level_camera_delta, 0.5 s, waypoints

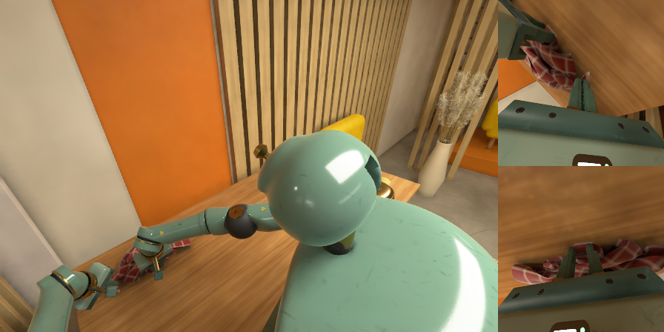R -377 701 539, -24 93 27, -75 0 -66, 22. L -478 665 446, 2 84 54, -42 49 -76, 2. Base. Camera 1477, -3 50 87, 100 6 0

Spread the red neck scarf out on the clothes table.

R499501500500500500497 L500500500500500500498 B500500500
